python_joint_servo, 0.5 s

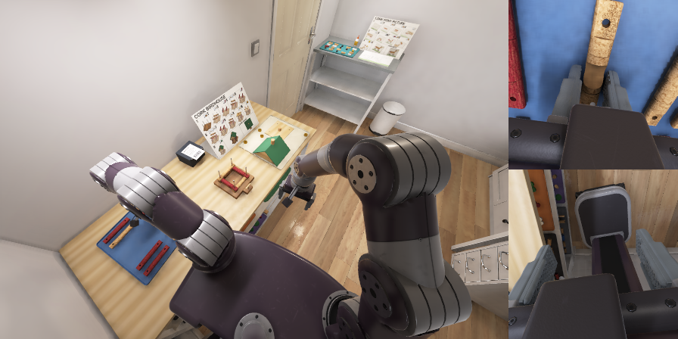R joints -37 24 17 109 0 31 37, 348 33 251, 0 0 -100, 0 -100 0, 94. L joints 85 57 36 68 0 18 -88, 99 597 20, 0 0 -100, -6 -100 0, 28. Torso joints 874. Base. Head 26 55. Camera 6 35 889, 52 25 -82, 44 -90 0
right.servo_j([-0.653, 0.422, 0.288, 1.897, 0.001, 0.535, 0.652])
right.gripper.move(0.094)
left.servo_j([1.477, 0.995, 0.629, 1.195, 0.003, 0.321, -1.540])
left.gripper.move(0.028)
torso.move(0.874)
base.move(0.000, 0.000, 0.000)
head.move(0.458, 0.954)

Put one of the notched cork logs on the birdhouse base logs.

left.servo_j([1.474, 0.974, 0.631, 1.210, 0.001, 0.328, -1.534])
left.gripper.move(0.017)
